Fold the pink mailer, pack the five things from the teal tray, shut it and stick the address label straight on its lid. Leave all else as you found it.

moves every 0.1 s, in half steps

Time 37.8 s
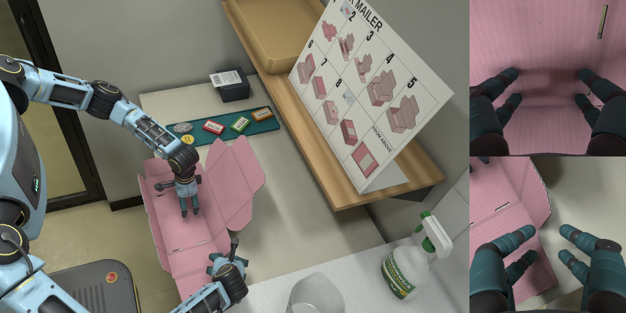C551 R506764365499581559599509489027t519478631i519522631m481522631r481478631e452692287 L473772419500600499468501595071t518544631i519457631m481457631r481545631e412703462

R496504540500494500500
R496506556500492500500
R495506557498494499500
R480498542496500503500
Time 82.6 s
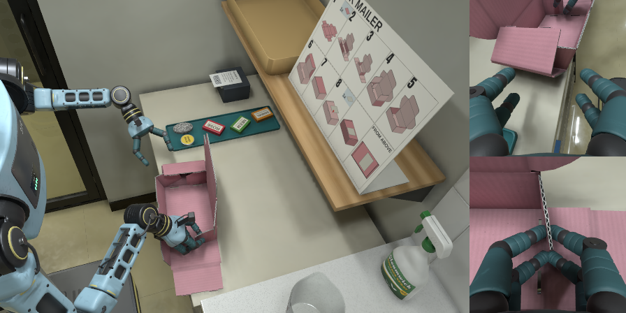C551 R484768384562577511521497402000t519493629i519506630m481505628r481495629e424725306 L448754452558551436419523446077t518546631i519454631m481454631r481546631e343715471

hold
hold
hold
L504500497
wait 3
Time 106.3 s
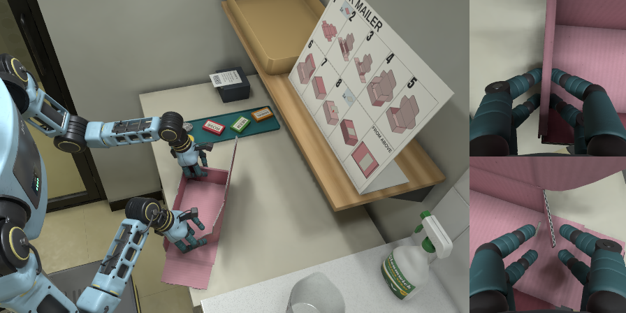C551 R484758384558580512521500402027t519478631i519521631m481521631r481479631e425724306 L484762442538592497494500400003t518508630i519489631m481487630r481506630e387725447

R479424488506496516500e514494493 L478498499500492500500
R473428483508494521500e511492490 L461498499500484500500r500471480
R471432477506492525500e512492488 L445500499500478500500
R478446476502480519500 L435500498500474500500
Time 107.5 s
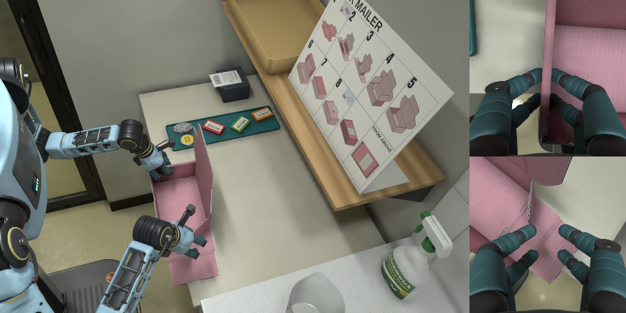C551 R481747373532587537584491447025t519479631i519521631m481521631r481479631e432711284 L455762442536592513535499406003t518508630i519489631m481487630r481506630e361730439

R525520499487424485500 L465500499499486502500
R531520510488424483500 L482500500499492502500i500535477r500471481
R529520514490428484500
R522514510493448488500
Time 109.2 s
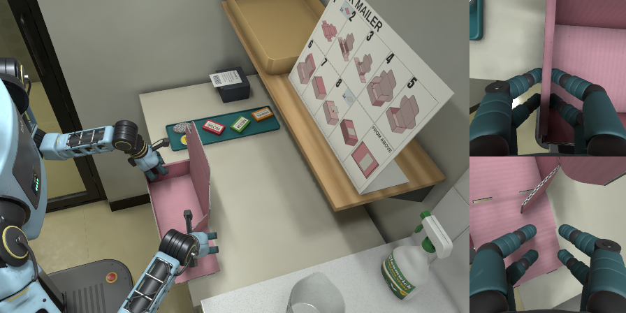C551 R488759376521585547595471509025t519479631i519521631m481521631r481479631e438706284 L452762442535593515540500408003t518508630i519489631m481487630r481506630e358730438

R464560558500472482500 L497500501
R445532578501488487500 Lt500478487m500530482r500472482
R443514588502498490500
R457502592503502488500
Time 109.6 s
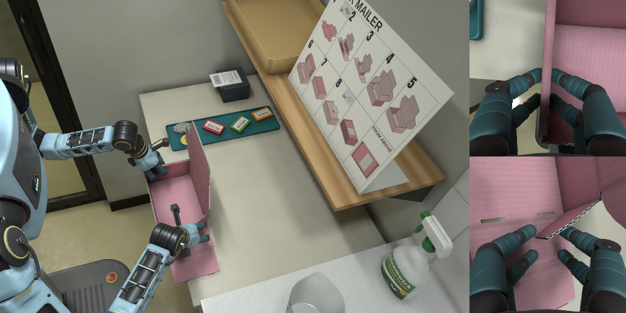C551 R480765389524583550592464516025t519479631i519521631m481521631r481479631e435713291 L452762442535593515540500408003t518508630i519489631m481487630r481506630e357730438

R473498591503504488500
R489498579504504491500
R498496561503504493500
R501498527502502496500i500501500
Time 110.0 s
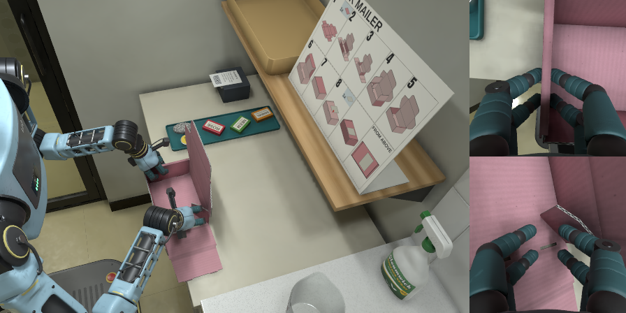C551 R479764401529581550590459513025t519479631i519520631m481521631r481479631e435718301 L452762442535593515540499408003t518508630i519489631m481487630r481507630e358730438

R499498493499498502500
R499498446498494510500
R499498409495492515500i500502501e511460425
R508498384493490519500
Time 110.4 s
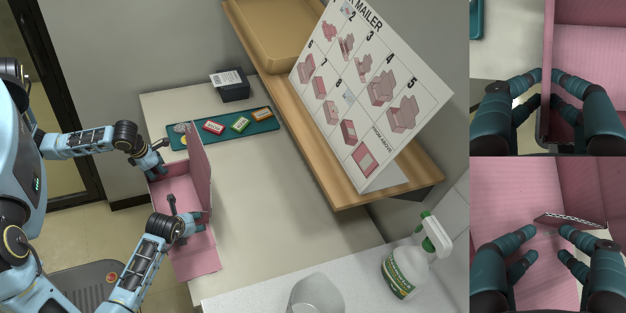C551 R478764392523584550592464517026t519479631i519521631m481521631r481479631e435716297 L452762442535593515540499408003t518508630i519489631m481487630r481507630e357730438

R516498377493492519500
R505500376495492515500i500499500
R482504383496494514500i500499500
R447504402497494512500
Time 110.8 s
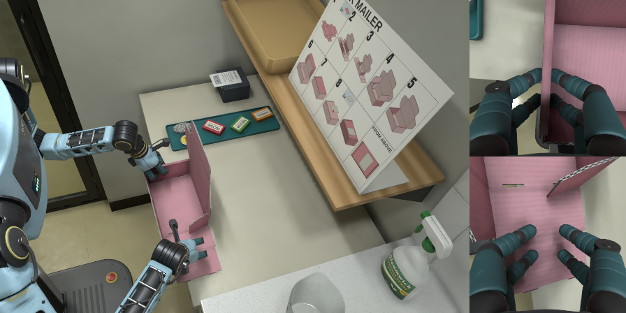C551 R478765372514587548594473522026t519479631i519521631m481521631r481479631e435706281 L452762442535593515540500408003t518508630i519489631m481487630r481507630e357730438

R414502424498496510500 Li500535476
R392500443496496509500
R382498455496496509500
R386498475496496509500
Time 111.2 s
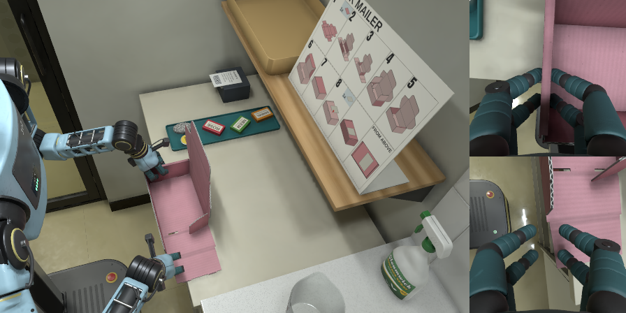C551 R461765362509588546595478524026t519479631i519521631m481521631r481479631e428697269 L452762442535593515540499408003t518508630i519489631m481487630r481507630e357730438

R396498500498496508500
R432498532
R473498558
R523500568
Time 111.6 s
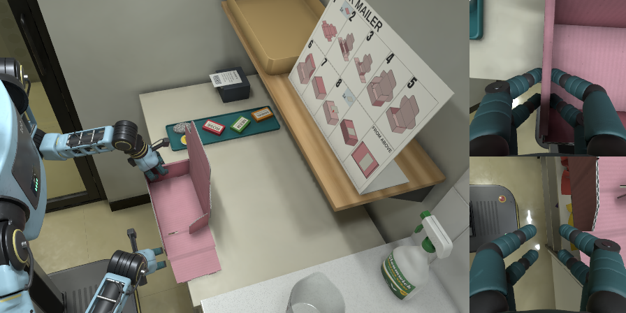C551 R451765367506588546595481525026t519479631i519521631m481521631r481479631e426699269 L452762442535593515540500408003t518508630i519489631m481487630r481507630e358730438

R558500569
R563498572
R547496578
R516496583
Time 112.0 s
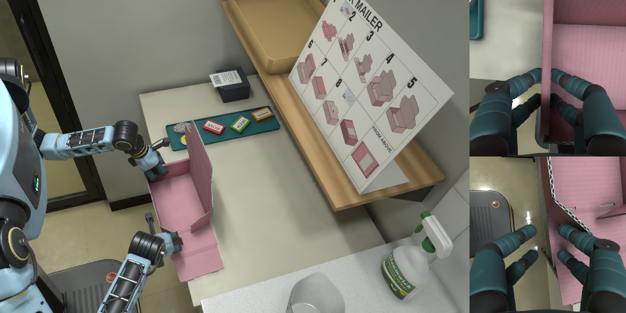C551 R461765379505589546595481525025t519479631i519520631m481521631r481479631e430709281 L452762442535593515540500408003t518508630i519489631m481488630r481507631e358730438

R489498583i500501500
R468498578
R455498567i500502500
R462498544
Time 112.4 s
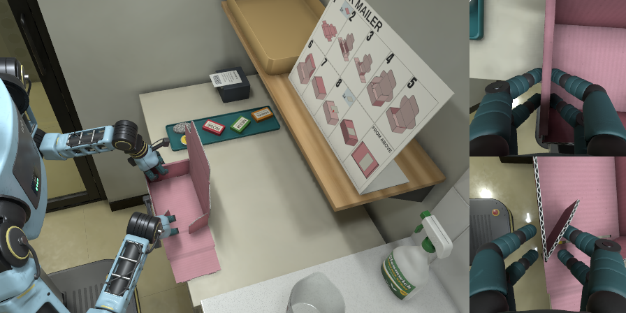C551 R456765392505589546595481525027t519479631i519522631m481521631r481479631e432716292 L452762442535593515540500408003t518508630i519489631m481487630r481507630e357730438

R478498518
R509500480
R539500445 Li500536475r500472482
R553498415e512452433
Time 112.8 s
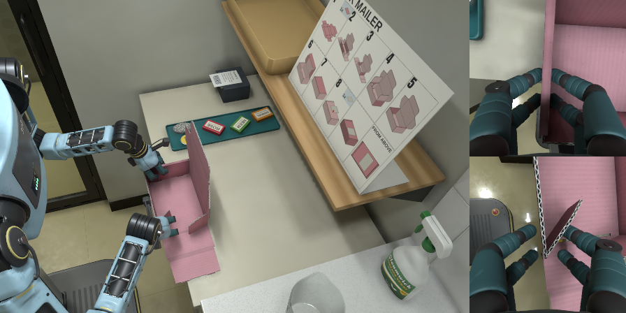C551 R458765388506589546595481525027t519479631i519523631m481521631r481479631e431716292 L452762442535593514539500408003t518508630i519489631m481487630r481507631e357730438

R557496398499500497500t500494500i500505499m500506500r500493500
R555488398491504482500t500483500i500515500m500517500r500483500
R550480404481508465500
R544474410474512448500
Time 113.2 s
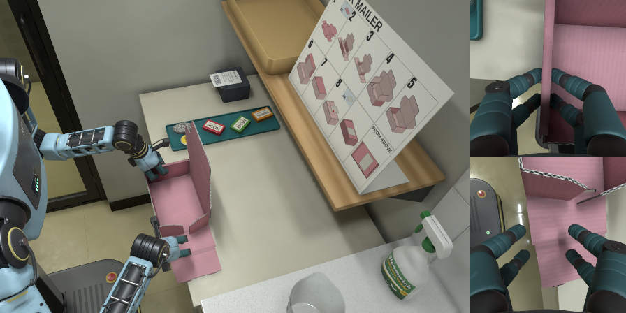C551 R468763371517590541593471524054t519464631i519534631m481534631r481466631e432706279 L452762442535593515540500408003t518508630i519489631m481487630r481507631e358730438

R536476413470514437500
R519486407469512430500
R501498408471510431500
R491502434479506450500
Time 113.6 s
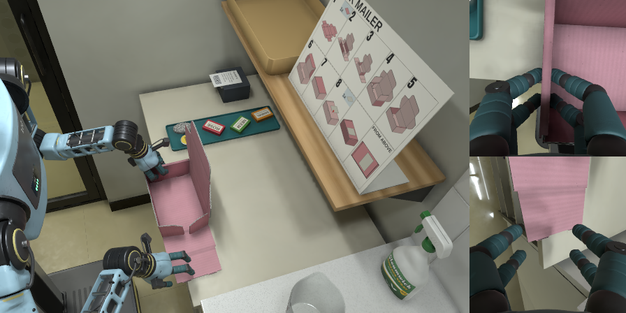C551 R472761355552582524578443526059t519462631i519537631m481537631r481463631e426701271 L452762442535593515540499408003t518508630i519489631m481487630r481507631e358730438

hold
hold
hold
R497500501499500497500
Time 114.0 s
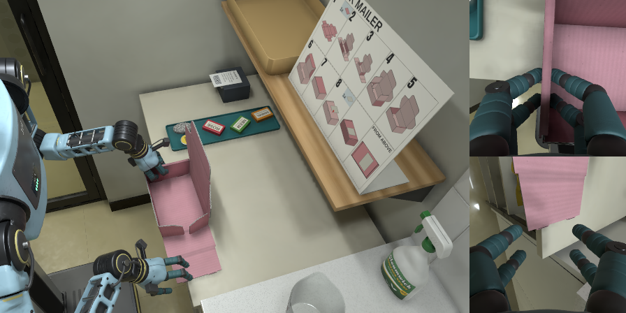C551 R472761353559578521573438527059t519462631i519537631m481537631r481463631e423700269 L452762442535593515540500408003t518508630i519489631m481487630r481507631e358730438

hold
hold
hold
R501530507501498498500 L498502499
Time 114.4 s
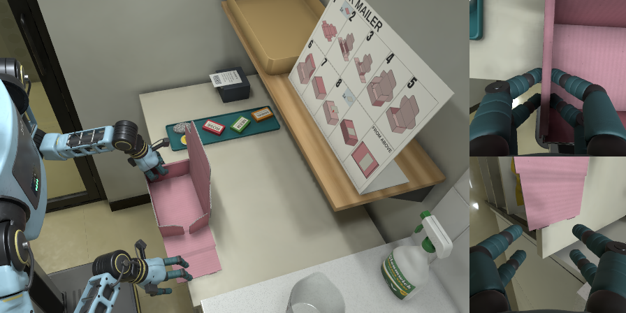C551 R472762353559578521573437528059t519462631i519537631m481538631r481463631e423700269 L452762442535593515540500408003t518508630i519489631m481487630r481507631e358730438

R505560513 L499506497
R518564517501498498500 L499508497
R530546521 L500508496
R541518521
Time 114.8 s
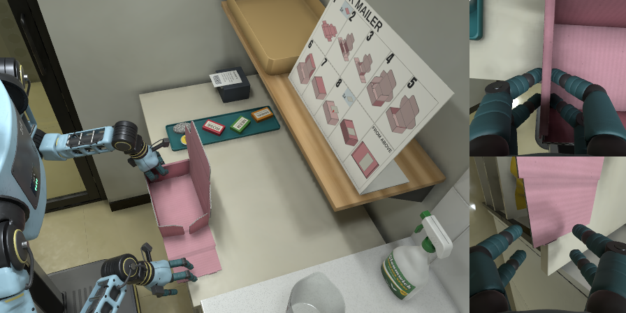C551 R475771356560577522572437528059t519462631i519537631m481537631r481463631e422706273 L452762442535592515540500408003t518508630i519489631m481487630r481507630e358730438

R542496518 L499510497
R529470514
R516450508501500503500
R508430511506500507500e525476490
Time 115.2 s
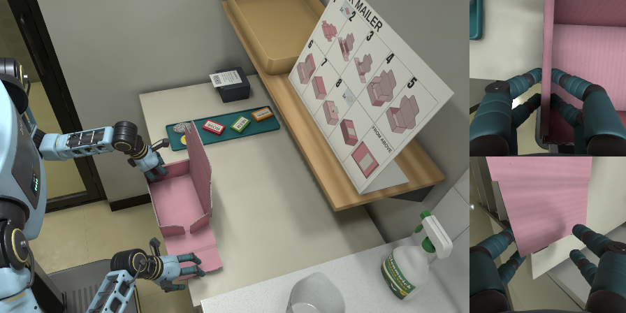C551 R480766358559578522573437528059t519462631i519537631m481537631r481463631e425707275 L452763442535592515540500408003t518508630i519489631m481488630r481507630e358730437

R507420519511500510500e527470489
R500414529516500508500 L499508497
R494416537519500507500t500502501
R486422544520500505500 L499508497500502500500i500537474m500529483r500473483
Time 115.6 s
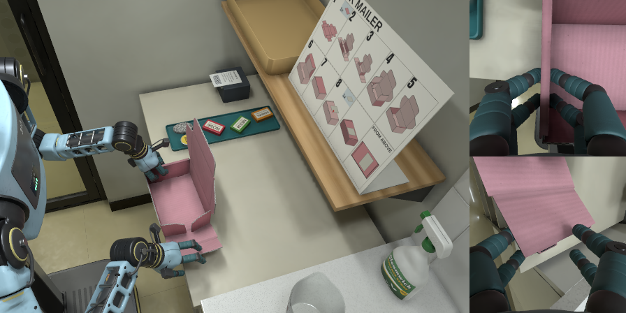C551 R480752363555578529575438522060t519461631i519537631m481538631r481463631e429702274 L452763442535592515540499409003t519507630i519488631m481488630r481507631e358730437

R483430550519500507500
R483440554515500509500
R482452558515498511500
R483462559512498512500t499502499
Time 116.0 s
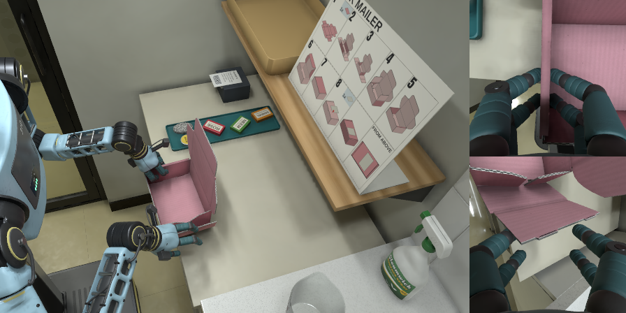C551 R477742372551578536579441517059t519462632i519537631m481537631r481463631e431705277 L452763442535592515540499408003t519507630i519489631m481488630r481507631e357730437

R483472554509498513500
R489482537506498510500
hold
R497496507t501500500
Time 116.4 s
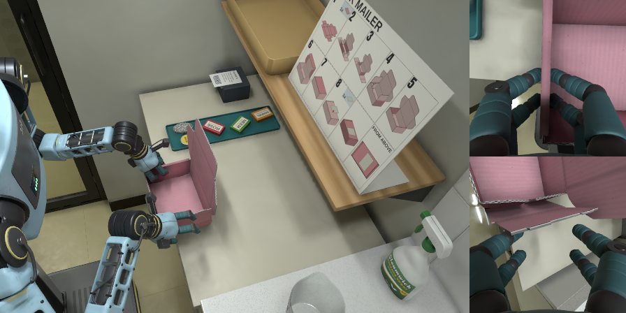C551 R475740378547579540581444516057t518464631i519537631m481537631r481463631e433708283 L452763442535592515540499408003t519507630i519489631m481488630r481507631e357730437

hold
hold
hold
Rt500499500
R500504504505502513500
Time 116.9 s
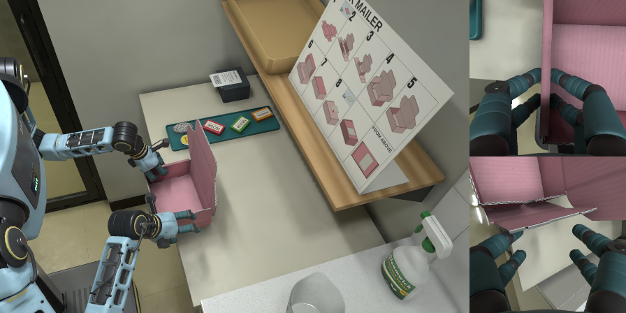C551 R475739378547579540581444516058t519463631i519537631m481537631r481463631e433708283 L452763442535592515540500408003t519507630i519489631m481488630r481507631e357730437

R504510511517504534500
R505516518528506553500
R506518520535508563500 Lt500479488i500537473
R504518524535508567500t501500500
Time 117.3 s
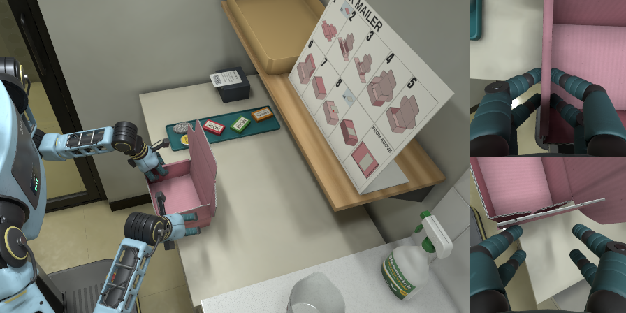C551 R475742380527583549593465508059t518462631i519537631m481538631r481463631e434708283 L452763441535592515540500408003t518508630i519489631m481488630r481507631e357730437

R499520526533506571500
R493524528530504572500
R490526531529502574500
R486526529527498566500
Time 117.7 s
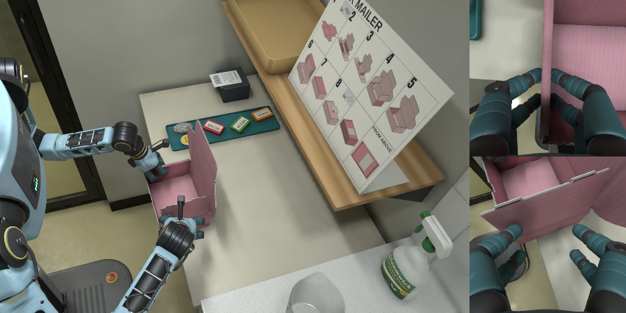C551 R474746385494577563600506502059t519463631i519537631m481538631r481463631e435711287 L452763441535592515540500408003t519508630i519489631m481488630r481507631e357730437

R485524526524488549500
R483518523521482530500
R478512523519480516500t500499501
R471506519515484505500t499489501i500509500m500509500r500491500
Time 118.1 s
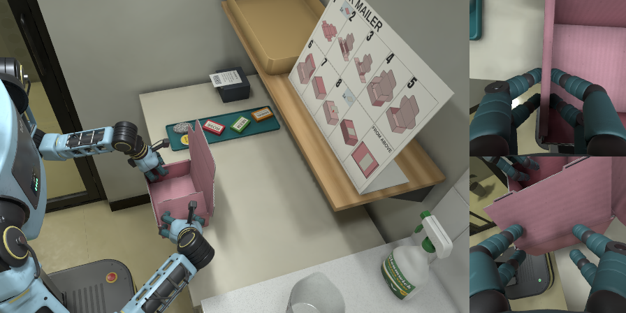C551 R471749389471565571595528513058t519463631i519537631m481538631r481463631e436714294 L452763442535592515539500408003t518508630i519489631m481487630r481506630e357730437

R466502517511488494500t499486500
R459502512509494482500t499486500i500508500
R455506507506498469500t500495499i500502500
R458512505506504459500t500501500
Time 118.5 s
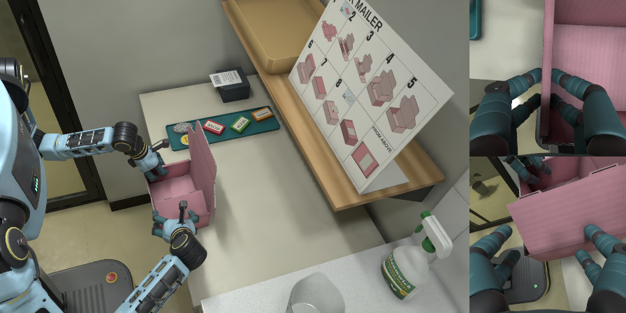C551 R466749391474562574596519518086t518449631i519552630m481546631r481454631e432715291 L452763441535592515540500408003t518508630i519489631m481487630r481507630e357730437

R464518505506510450500t500504500i500495501
R474524508506518441500i500492501
R479526512507524435500i500491502
R486524516507524437500i500489502
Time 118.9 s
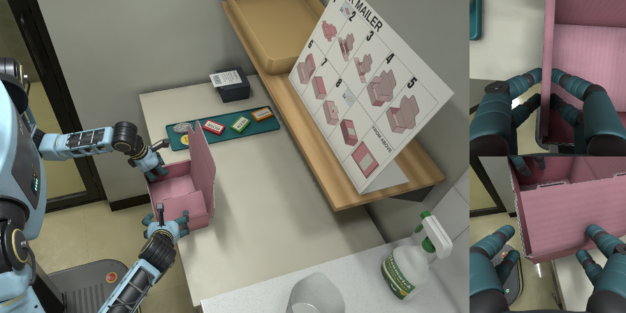C551 R462754392502564577599487508084t518453631i519553630m481546631r481454631e422715284 L452763441536592515539500408003t518508630i519489631m481487630r481506630e357730437

R490518517507522448500i500488502
R496514518504522462500i500487502
R500512518502522472500i500492501m500499500r500501500
R504510515500518480500t500505500i500490501m500493500r500507500
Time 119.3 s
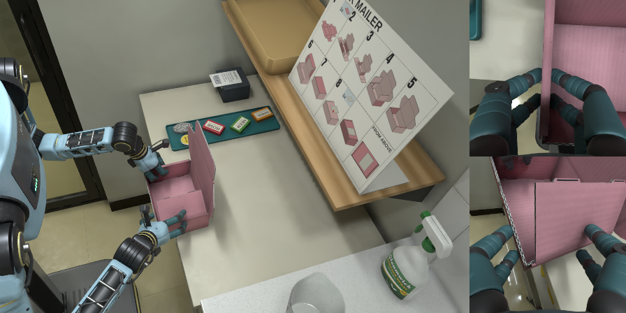C551 R462756394528557577593463494084t518451631i519552631m481546631r481453631e409720286 L452763441536592515539500408003t518508630i519489631m481487630r481507630e357730438

Rt500507500i500489501m500491500r500510500
R501504507499506493500
R502502505r500506500
hold
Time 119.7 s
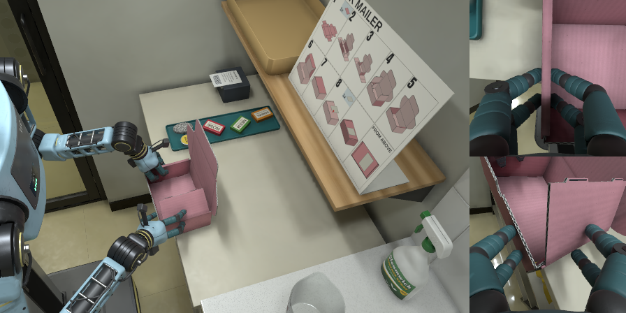C551 R462757395534556576590458490080t518455631i519552631m481539631r481458631e404721288 L452763442536592515540500408003t519508630i519489631m481488630r481507631e358730437

Ri500490501m500499500r500503500
R502500505496498498500t500501500i500493501m500503500r500500501
R507502503483494499500t500500501i500495501m500504500r500499500
R510506502467490500500t500499500m500505500r500498500
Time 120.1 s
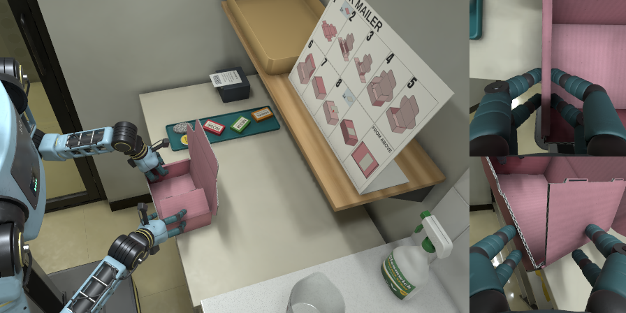C551 R463757395533559573590457494081t518454631i519552631m481541631r481457631e405722289 L452763442536592515540500408003t519508630i519489631m481488630r481507631e357730437

R513506501453486500500i500496501 Li500538472m500528484r500473484
R514508502446484501500r500499500
R514510502442484506500t500499500i500498501m500502500r500499500 Lr500472483
R514514502439484511500
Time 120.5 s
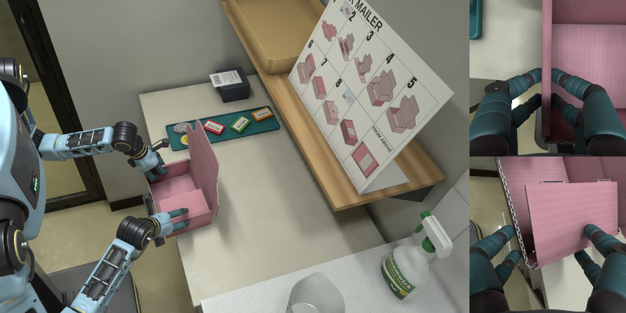C551 R464759394527579556590459514081t518453631i519551631m481544631r481456631e414724295 L452763442536592515540499408003t519508630i519489631m481488630r481507631e358730437

R513516501438486515500t500502500i500497500m500499500r500501500
R512518499434486518500t500501500m500501500r500499500
R510522498436488519500
R510524498438492519500
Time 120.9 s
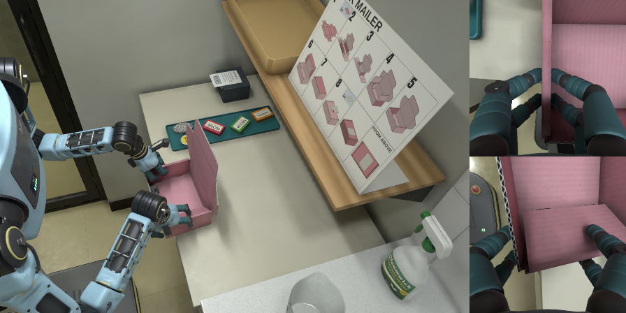C551 R466763394516595526591476533082t518454631i519553630m481545631r481455631e426724309 L452763442536592515540499408003t519508630i519489631m481488630r481507631e358730437

R509524500440496518500t500499500i500493501m500502500r500498500
R507520499447498515500i500493501
R498494499512500497500i500494501 L500500500500500500500
Ri500495501
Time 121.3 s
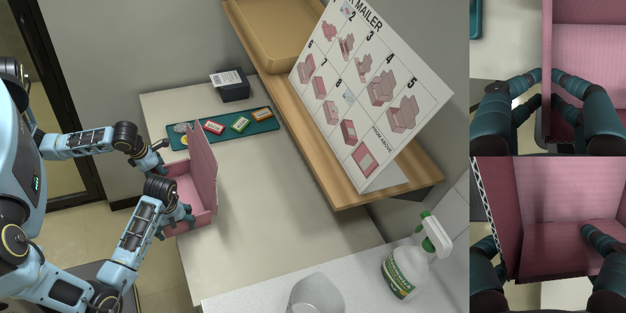C551 R467765394511599511592486537077t518454631i519547631m481546631r481454631e433723320 L452763442535592515540499409003t519508630i519489631m481488630r481507631e357730437

Ri500496501
hold
hold
R499500502493500501500m500502499 L499506497502502501500
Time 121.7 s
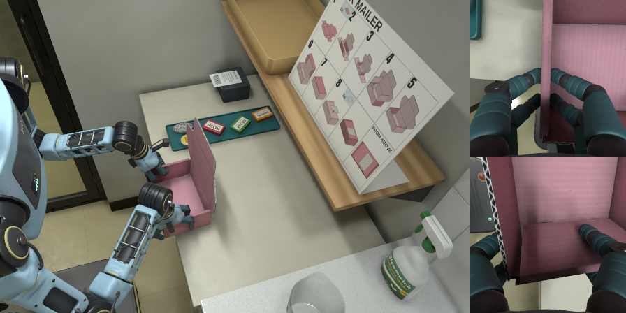C551 R466764394513597519591481536075t518453631i519545632m481546631r481454631e430724314 L452763442535592515540499408003t519508630i519489631m481488630r481507631e357730437

R499502502484500501500i500499500 L500510496
R502508501471498504500 L499510493
R502512501463498507500 L500510496502502501500
R502510501470498508500i500499499
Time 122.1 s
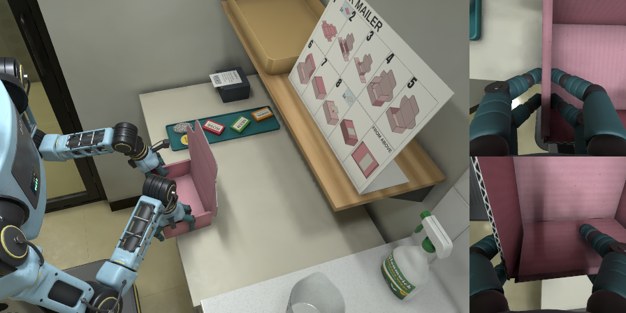C551 R467765393510599503592490538076t518453631i519545632m481546631r481454631e433723320 L453763441536592516540500408003t519508630i519489631m481488630r481507631e358730437

Ri500499499m500502500
Ri500500499
R500504500
Ri500499500
hold
R502502496492500498500i500499501m500501501
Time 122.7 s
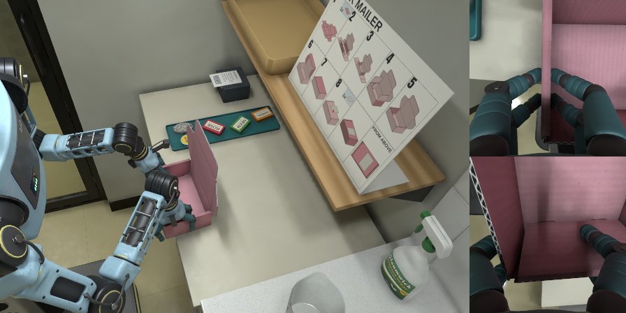C551 R467765393509600499592492539077t518453631i519546630m481547631r481454631e434722324 L453763441535592516540501408003t519508630i519489631m481488630r481507631e358730437

R506502487484500497500m500500501
R510500478474500494500
R514500471470500493500i500500501
R514502469470502493500
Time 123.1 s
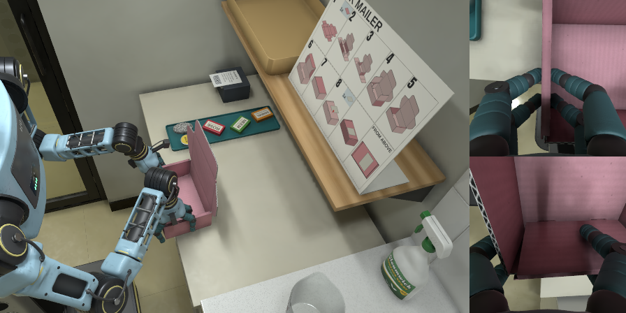C551 R467765391512599490591493541076t518453631i519546631m481546632r481454631e436721326 L453763441536592515540500408003t519508630i519489631m481489630r481508631e358730437

R514508469474504494500 Li500538471m500527485
R513514473
R511522476487506499500 Lt500478488i500537472m500525486
R508524484 Li500533479m500528482r500468478
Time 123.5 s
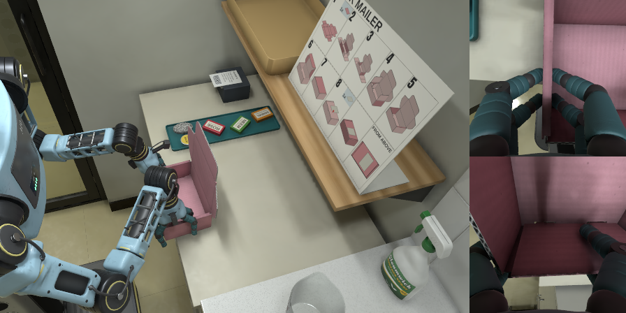C551 R469766389515597481591494542077t518453631i519546631m481547632r481454631e437720327 L453763440536592515539500408003t519509630i519490630m481489630r481509631e358730437

R505522489497506501500i500501500m500500499
R502518496503506504500i500500501
R497512505508506506500
R497508512515506509500
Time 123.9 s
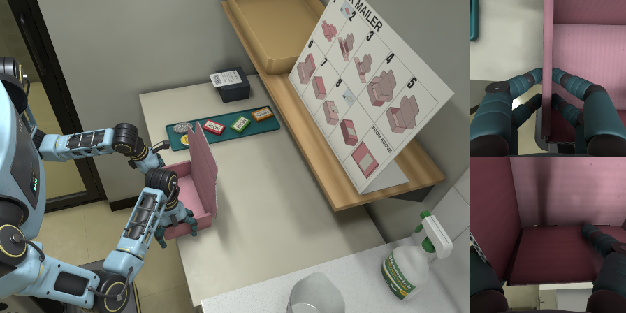C551 R468767389513598483591495541080t518452631i519548631m481547631r481454631e436720327 L453763440536592515539500408003t519509630i519490631m481489630r481508631e358730437

R494502517523506513500t501502501
R495498515523504513500i500498500
hold
R497498505i500500499m500499501
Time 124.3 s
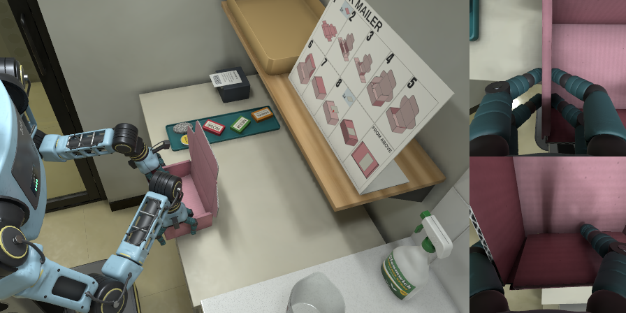C551 R468767391506600494592496539076t519454631i519546632m481547631r481454631e435722325 L453763440536592516539500408003t519508630i519489631m481489630r481508631e358730437

Rt500501500
hold
hold
R497492496504498502500
R496482494508498502500t499500500
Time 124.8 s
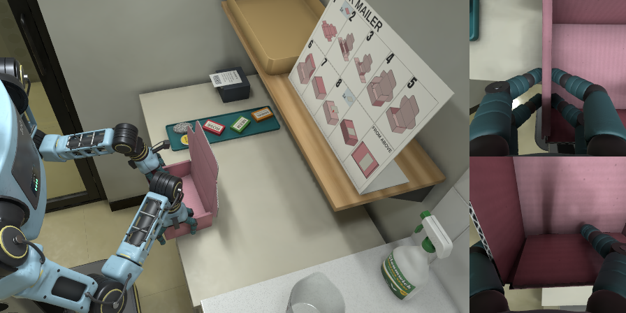C551 R467767391506600496592496539076t519454631i519547631m481547631r481454631e435722324 L453763440536592516540500408003t519508630i519489631m481489630r481508631e358730437

R494468493511504494500
R493456497517508484500
R490450502516512475500t500499500
R491450505514512469500
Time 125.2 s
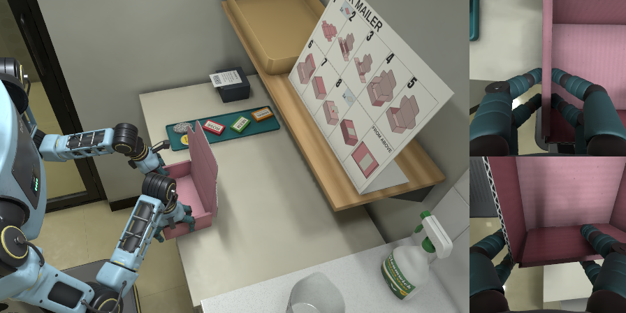C551 R467761390513599504593487535076t518454631i519547631m481546632r481454631e433723319 L453763440536592515539500408003t519508630i519489631m481489630r481508631e358730437

R493454501510512469500
R496464494508512473500
R502478486506512483500
R506492483502510492500
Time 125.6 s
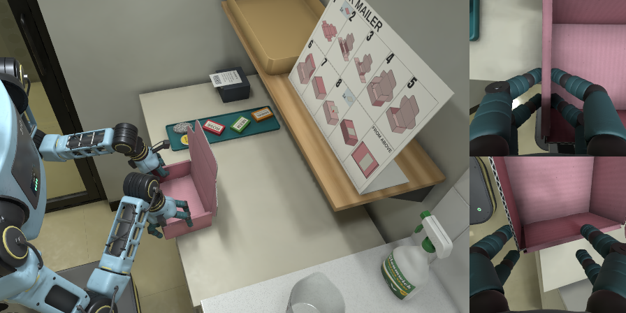C551 R467754390529595509591470527078t518453631i519547631m481546632r481454631e430723315 L453763441536592515539500408003t519508630i519489631m481489630r481508631e358730437

R509504486500506500500
R507510494498502504500t500501500
R504512500497500505500
R502512501497500507500t500502500
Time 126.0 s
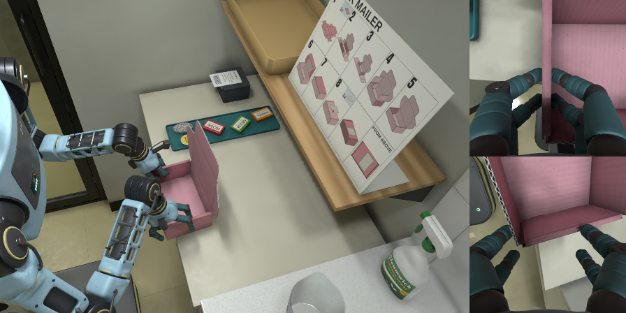C551 R468755388528596508592471525078t518452631i519547631m481546632r481454631e430723314 L453763440536592516540500408003t519508630i519489631m481489630r481508631e358730437

R502514501497500507500
R501514503498500508500
hold
Ri500498501
